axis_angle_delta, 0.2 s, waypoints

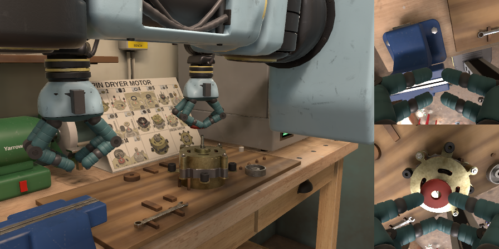R 406 -64 151, 1 0 -100, -51 -86 -1, 27, tips 19 -22 109, 19 21 109, -19 6 108, -19 -6 108. L 304 339 163, 0 0 -100, -25 -97 0, 10, tips 19 13 109, 19 -13 109, -19 -13 109, -19 13 109. Base. Camera -135 573 318, 67 -72 -18, -74 -68 0

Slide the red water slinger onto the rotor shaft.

right position: -1.7 0.3 -1.0; rotation: -0.09 1.00 -0.02 0.8; gripper: 1.2; thumb: 0.0 0.5 -0.2; index: 0.0 -0.8 -0.4; middle: 0.0 -0.4 -0.3; ring: 0.0 0.4 -0.3
left position: 0.0 0.0 0.0; rotation: 0.97 -0.23 0.02 0.1; gripper: 0.9; thumb: 0.0 0.0 0.0; index: 0.0 0.0 0.0; middle: 0.0 0.1 -0.1; ring: 0.0 -0.1 0.0
base: 0.0 0.0 0.0
